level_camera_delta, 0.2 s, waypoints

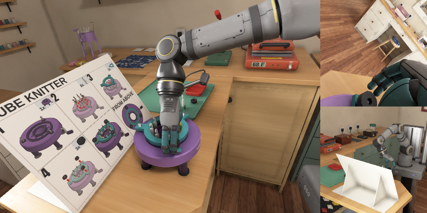R 1 304 327, 0 100 0, -27 0 -96, 36, tips 13 15 105, 18 64 105, 3 63 105. Base. Camera 425, -6 52 85, 99 11 0

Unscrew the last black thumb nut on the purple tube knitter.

R500500500500570500501t500500500i500500500m500500500
